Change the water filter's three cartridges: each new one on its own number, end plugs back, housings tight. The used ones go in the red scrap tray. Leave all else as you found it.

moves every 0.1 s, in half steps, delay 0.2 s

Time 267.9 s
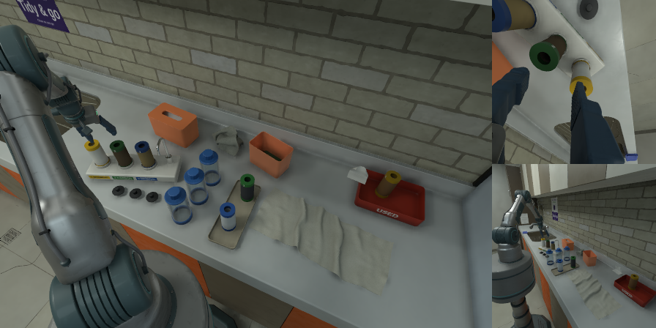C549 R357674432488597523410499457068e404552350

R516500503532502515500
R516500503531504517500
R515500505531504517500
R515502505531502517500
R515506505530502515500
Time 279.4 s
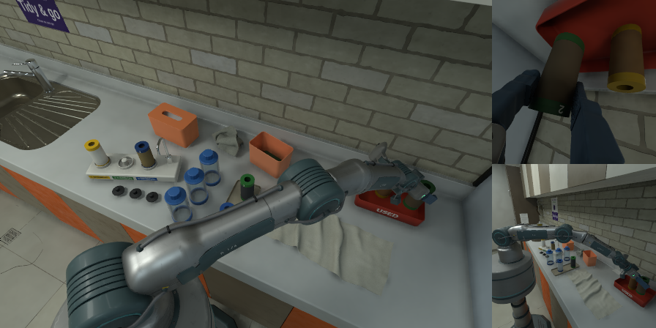C549 R656689390569564534456500590054e533609328

hold
hold
R496496499
hold
hold
R495500497
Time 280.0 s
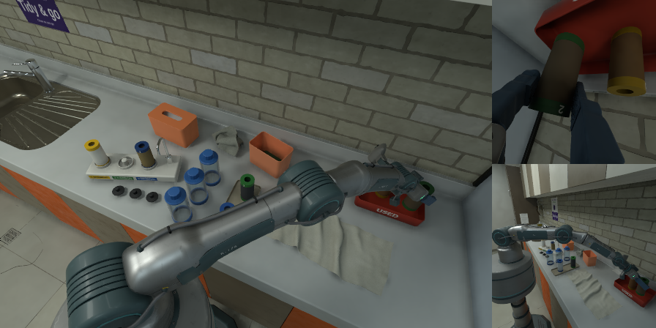C549 R656690390569564534456500590054e533610328

R495506497
R495516497
R497522497
R495530497
R495534497
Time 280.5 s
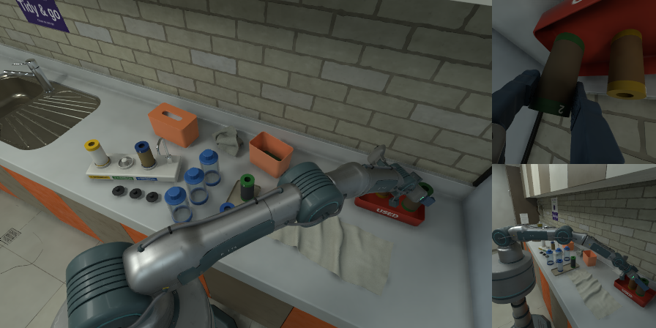C549 R656693389568564534456500590054e533612328

R493532496
R495524497
R495516497
R497510497
R496504499
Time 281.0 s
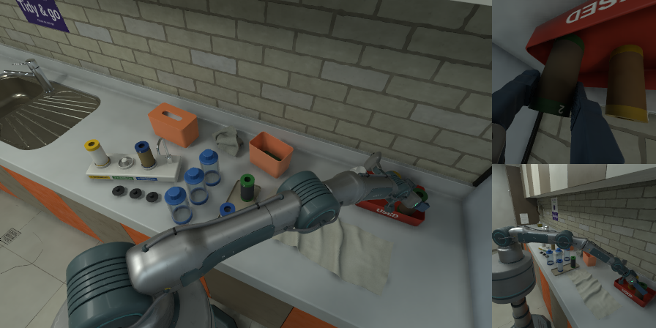C549 R656701389568564534456500590054e533620328

R496502499
R496498499
R495498497
R495500497
R495500497
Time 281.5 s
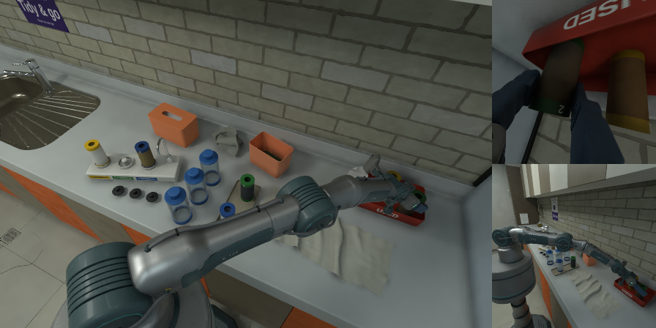C549 R657704389569564534456500590054e533624328

hold
hold
R493498496
R495500497500500500514
hold
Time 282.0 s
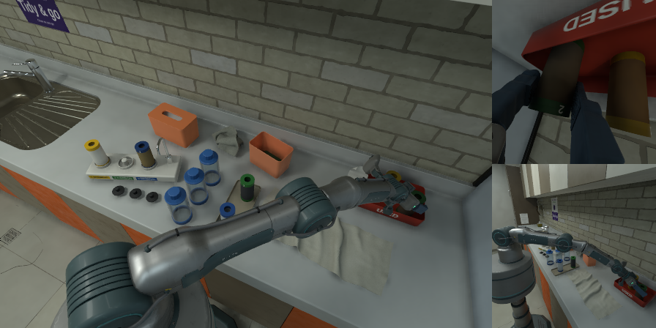C549 R657704389569564534456500590054e533625328

R495500497500500500508
hold
R494492499
hold
R494494499500500500504
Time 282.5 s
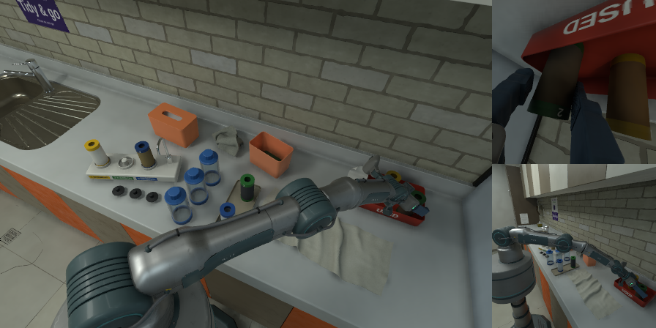C549 R657705389569564534456500590063e533625328

R492496500
hold
R492494500
R494494499
R494494499
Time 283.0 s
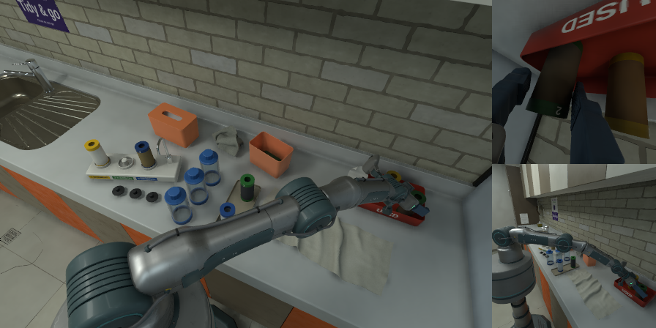C549 R656705390568564534456500590066e533625329

hold
hold
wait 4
R490494498
R488494497
R488494499
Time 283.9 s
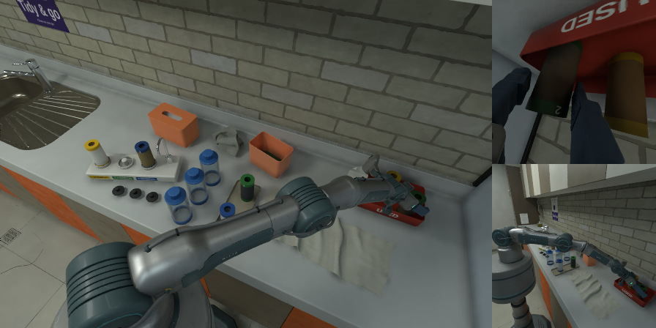C549 R656705390568565534456500590066e533625329

hold
hold
hold
R495486497
R495474497
R495454497
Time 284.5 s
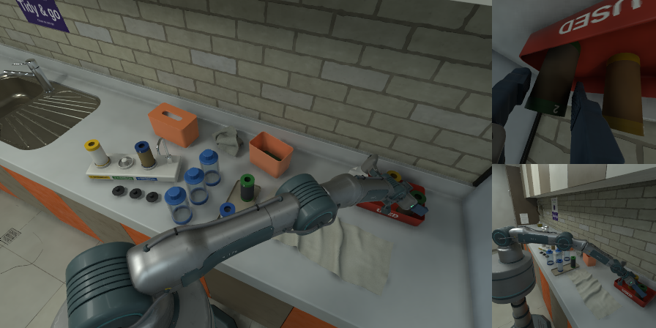C549 R655705390568564534456500590066e533622329

R495444497
R497432497
R495432497
R488432497500500502500
R478432497497498505500
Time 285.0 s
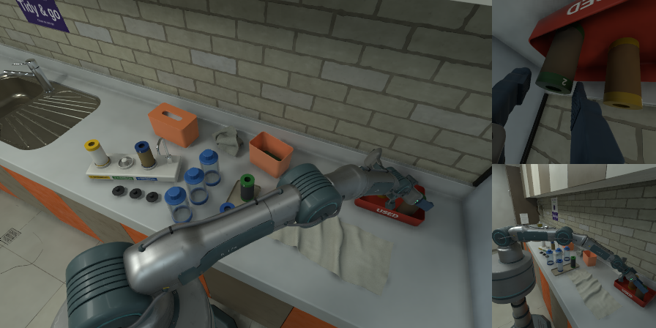C549 R655695390569564534456500590066e533612329

R454434496493498513500
R428438491490498520505
R408444493486496526500
R397452494486494528500
R391464503486492528496
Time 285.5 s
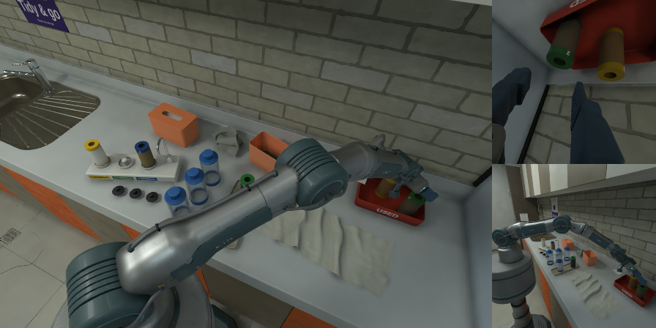C549 R647679389563570532455500589070e529592328

R388476507486492526500
R384486514487490522500
R381492520488490520500
R380496524488488518500
R380498524488488518500
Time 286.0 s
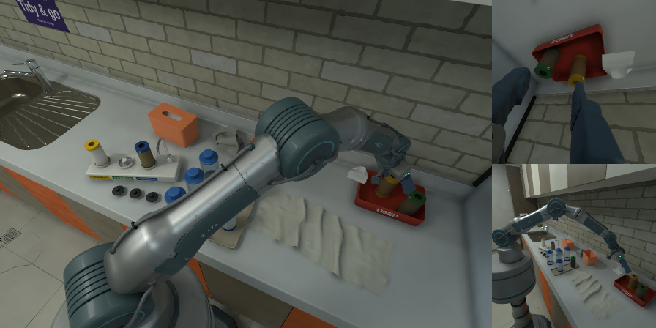C549 R621671389546585527449500586067e519571329

R382498524488488518500
R384498524488488518500
R386496525488486516500
R387496523488486516500
R387494523488486516500
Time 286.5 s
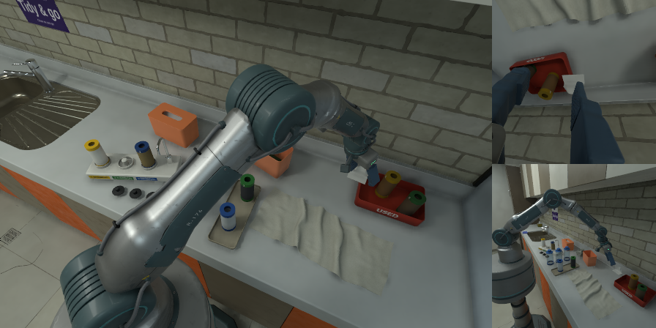C549 R593671395531593522441501581067e508559333

R385494522488484518500
R385494522486482516500
R385494520486482516500
R386498518487484514500
R386500515489484512500
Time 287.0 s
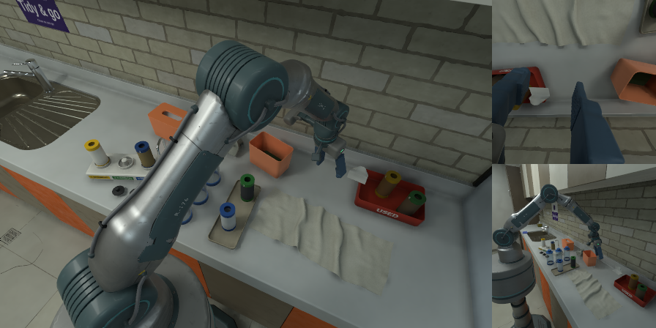C549 R565670401516597515431500572067e498552336

R385504510490484510500
R387504504492482509500
R385508500492482507500
R386510498492482507500
R388512497492484507500
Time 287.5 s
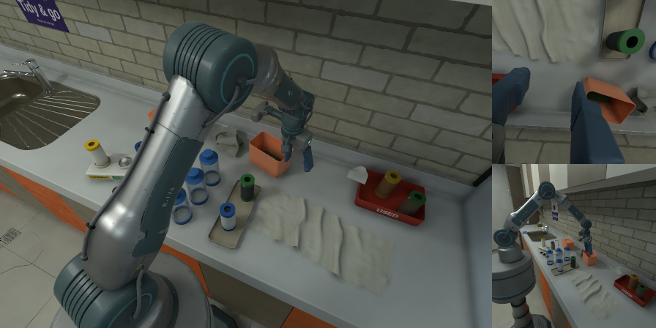C549 R537670404506600507421500562067e487547340

R392512497495484505500
R393516495495482505500
R395520494495482505500
R413538496495486503500
R437556499497492503500
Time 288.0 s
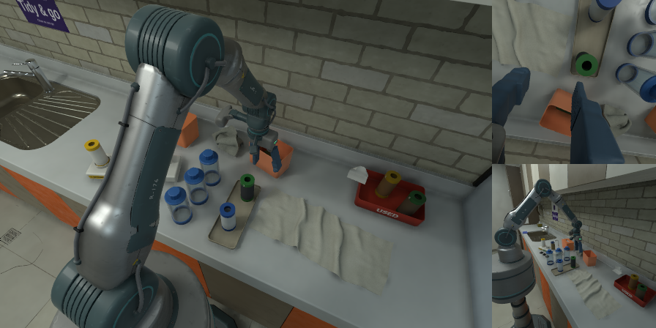C549 R510674404502600503413501549067e475543342

R465566499
R488560497500498502500
R499542496
R501526496
R500512498
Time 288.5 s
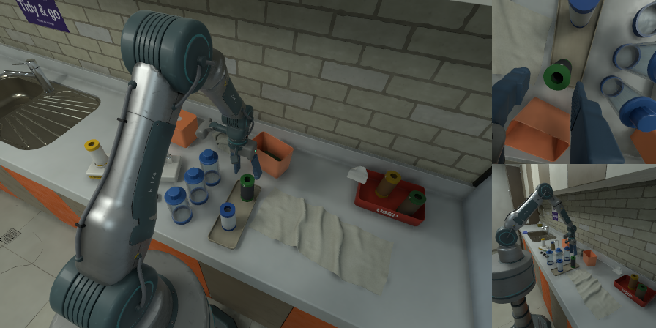C549 R496687404500600500409500542067e472548350

hold
hold
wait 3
R502498498
R505498497
hold
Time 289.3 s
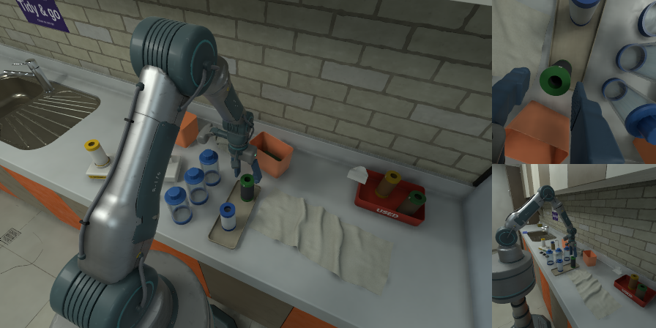C549 R496691404500600500409500542067e473550352

R500498498
hold
hold
R499506496
R499516496
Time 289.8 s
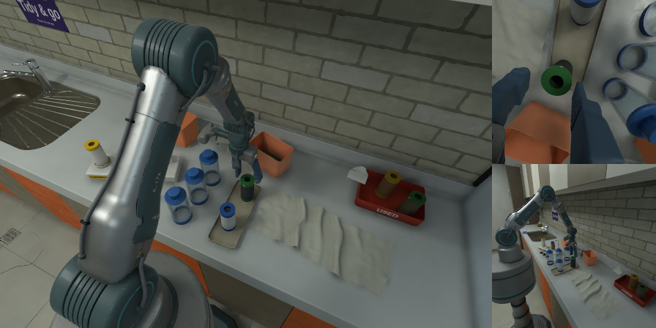C549 R497691404500600500409500542067e473550352

R499534496
R500544498
R500550498
R503548497
R501538496
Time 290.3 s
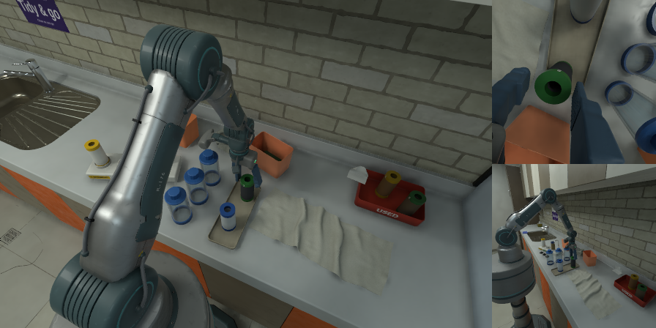C549 R497699403500600500409500542067e474554355

R500526498502500500496
R500512498
R503502497500500500491
R503498495
hold
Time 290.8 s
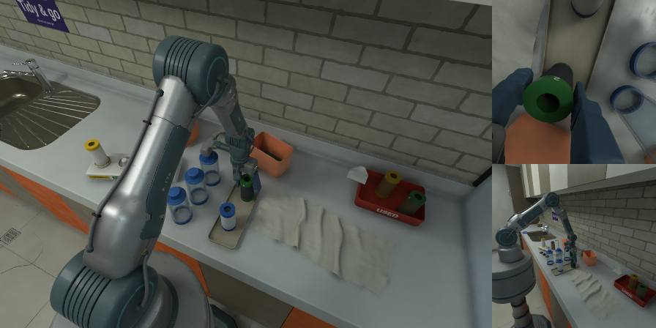C549 R497707403500600500409500542060e477560359

hold
R501498496
R501498496500500498492
hold
hold
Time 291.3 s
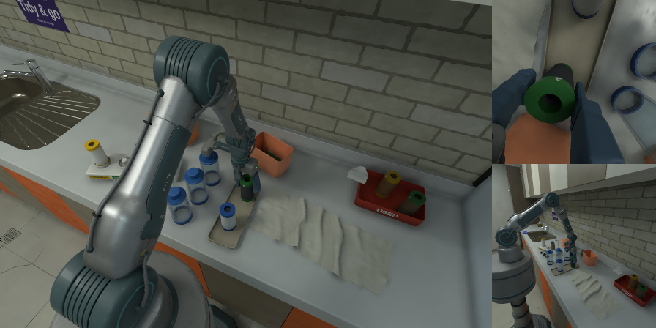C549 R498707403499600500409499542060e477560359

R498498498500500500504
R498498498500500500490
hold
hold
hold
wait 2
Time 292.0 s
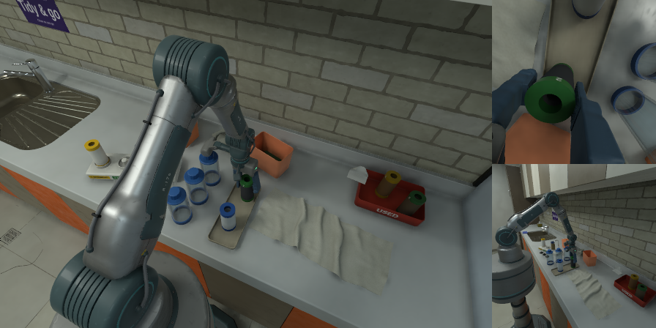C549 R498707403500600500409500542058e477560359

hold
R500488498
R498476498
R500458498
R499446496
R500428498
R500418498
R500410498
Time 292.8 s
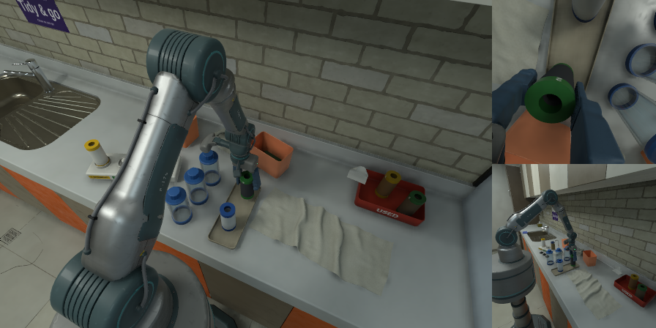C549 R498700403500600500409500542058e476555355

R499412496
R498412498
R500412500
R500412502
R498412502
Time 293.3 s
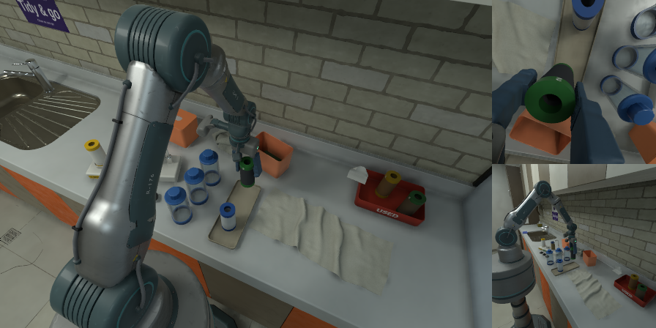C549 R498681403500600501409500542058e471543345

R491414502
R479416502500498500500
R456430503500496500500
R434446504500494500500
R411468505498492500500
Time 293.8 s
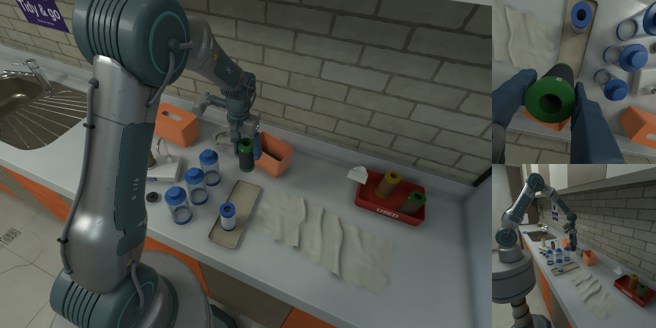C549 R496658404500600501409500542058e465534335

R398486507500490502500
R392494508500488502500
R392494508500490502500
R392492506500490500500
R392494506500490502500
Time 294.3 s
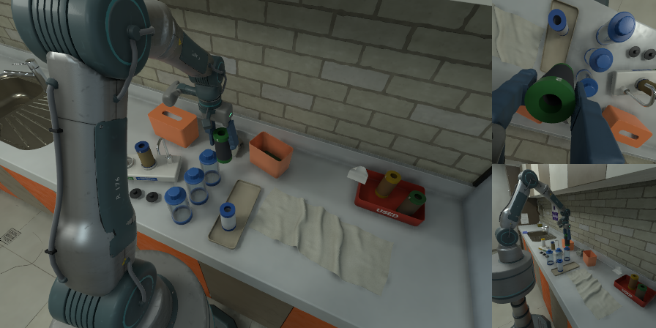C549 R477651405500600500407500536058e454530331

R392496508502490502500
R391498512502490502500
R392498510500490502500
R392496510500488502500
R394496510502488502500
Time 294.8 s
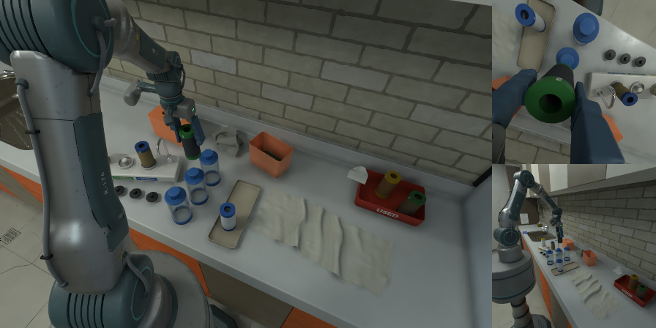C549 R450650408501600500404500528058e444529331

R395496512502490502500
R396496517500490502500
R395498523500490502500
R393500530500488500500
R396502535502488500500
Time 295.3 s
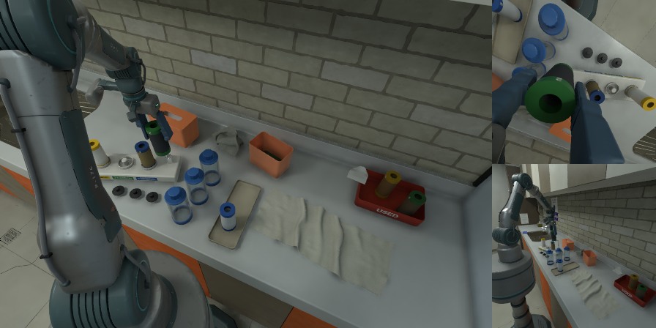C549 R420650412500600500402500518058e433531334

R399502542502488502500
R403502545502488502500
R406504547502488502500
R408506546502488502500
R408508546502488502500
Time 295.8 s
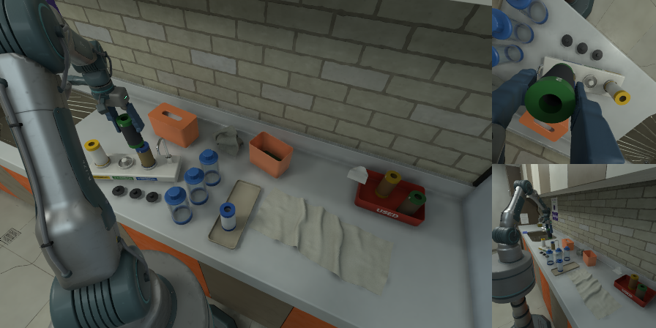C549 R394651422501600499400501508058e421540343

R411512544502488500500
R427532536502490500500
R448552524502492500500
R475564511502496502500
R491564502
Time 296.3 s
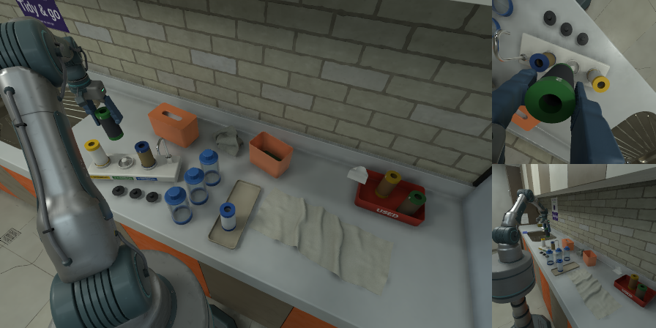C549 R371655433501600500400501498058e409553354

R503562497
R503562495
R501562494
R501564494
R501560496
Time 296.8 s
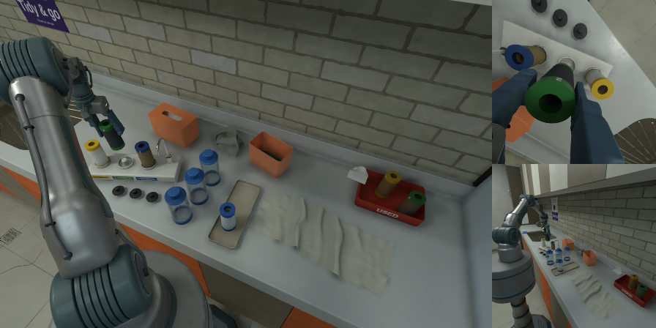C549 R368672435500600500400500496058e405562359

R502554498
R500540498
R501526496
R499510494
hold
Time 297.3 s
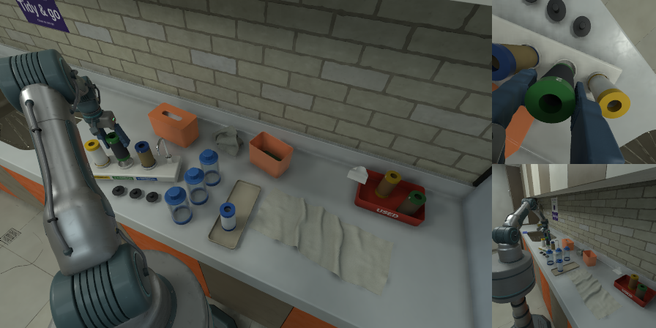C549 R368687435500600500400500496058e403569363

hold
hold
hold
R498502498
R499506496
R499512496
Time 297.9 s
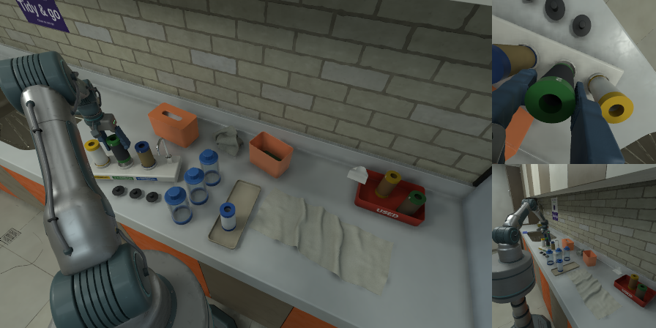C549 R368689435500600500400500496058e403570363

R500512498
R500514498
R500512498
R501510496
R501508496
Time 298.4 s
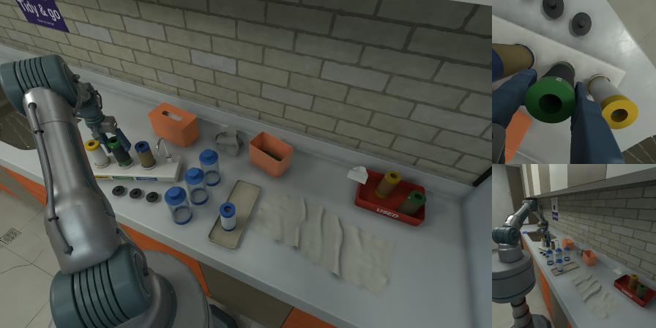C549 R367692435500600500400500496058e402572364

hold
hold
hold
hold
hold
R501500496
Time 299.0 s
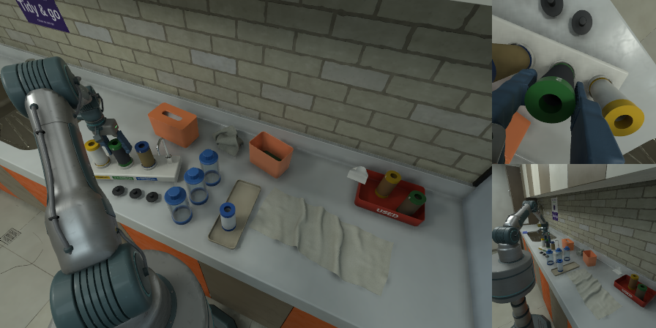C549 R367694435500600500400500496058e402574365

R503504497
R503508497
R500508498
R501506496
R501504496
R501502496
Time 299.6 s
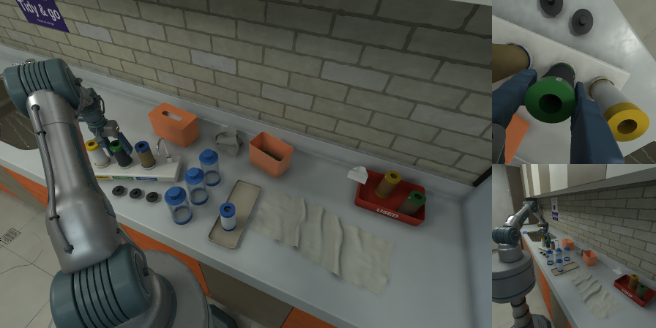C549 R367697435500600500400500496058e402575366

R498504498
hold
hold
hold
R501500496
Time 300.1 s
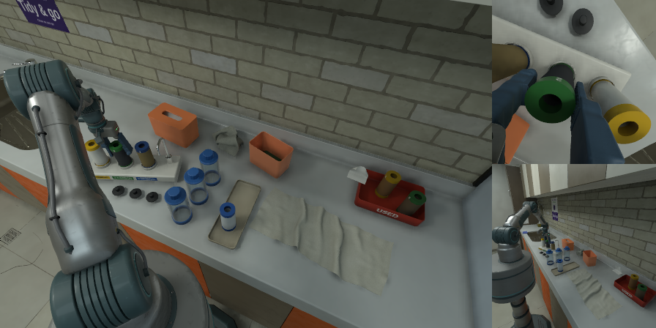C549 R367697435500600500400500496058e401576366

R501498496500500500509
hold
R501496496500500500514
R499494496500500500505
R498492498500500500496
R497492497
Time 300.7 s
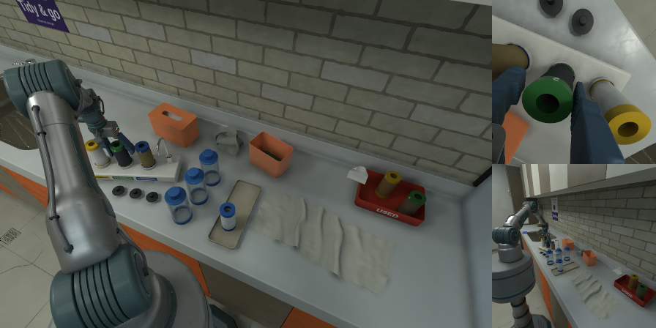C549 R367697435500600500400500496073e401576366

R497494495
R497494495
hold
hold
hold
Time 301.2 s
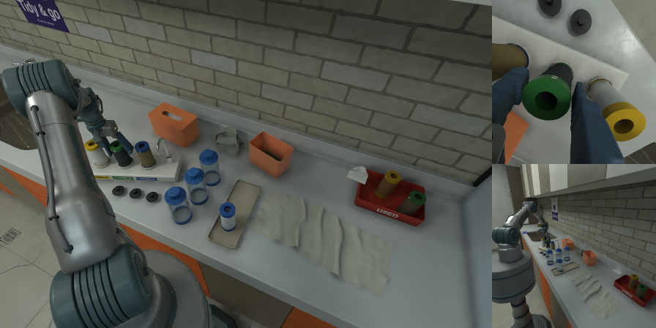C549 R366696435500600500400500496068e401575365

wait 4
R503496497
hold
hold
hold
R500488498
R500476498
R501458496
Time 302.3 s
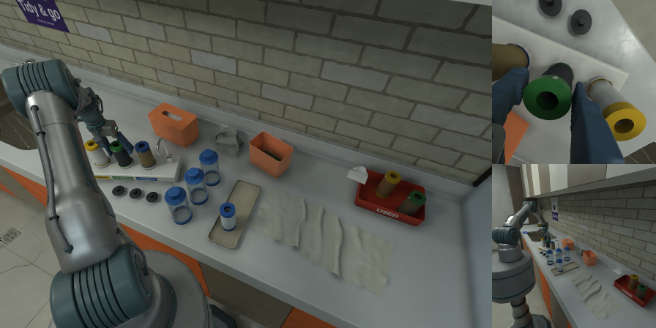C549 R367696435500600500400500496068e401575365

R501446494
R501432496
R503428497502498500500
R515436497508490502500
R532452495516482501500
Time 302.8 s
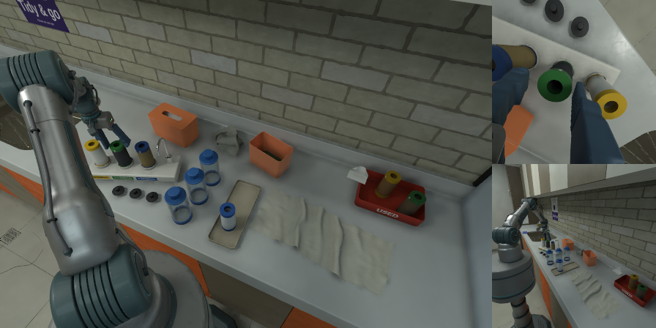C549 R367686434500600500400500496068e402569363

R544468493520478502500
R547476490524476503500
R547480490523474505500
R547482490523474505500
R549486492525478507500
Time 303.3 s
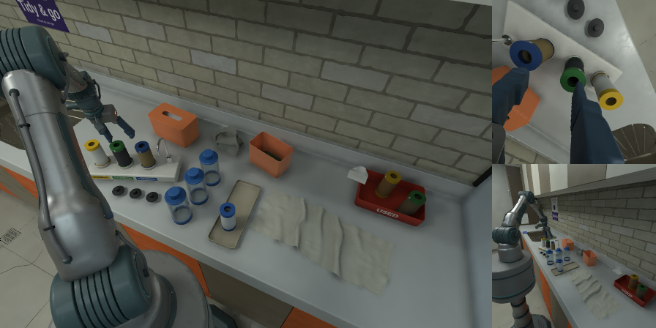C549 R375675434496599515402500479068e409555355

R546492494527484508500
R541498499530492511500
R534504503532500511500
R532510505532506511500
R528516502529506510500
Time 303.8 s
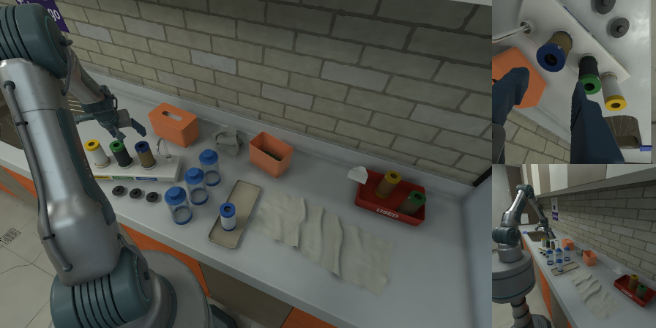C549 R386673433486592537406500465068e417545348

R520532500521504507500
R514546501511502504500
R506556499
R502556498
R501554496
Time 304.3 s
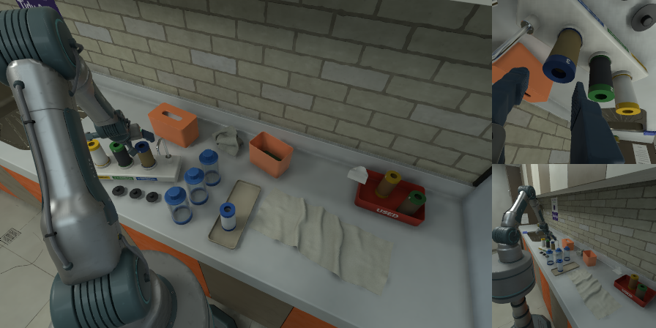C549 R391682434482583553405500468068e419546351

R501550496
R503538497
R503526497
R501510496
hold
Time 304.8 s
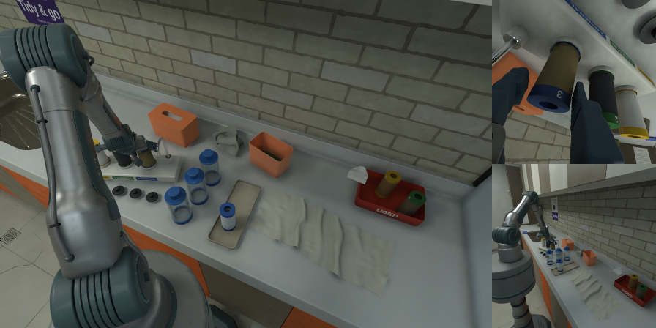C549 R391694434482583553405500468068e417555359

hold
hold
R500498498
R502498498500500500493
R504498499
R506496499502502500490
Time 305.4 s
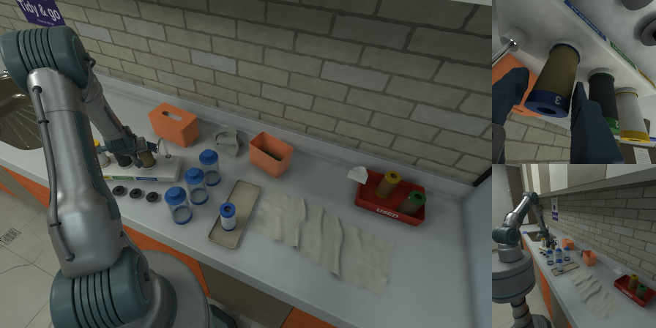C549 R391696434482583553405500468068e417557360

hold
R503496497
hold
R503498497500500500494
hold
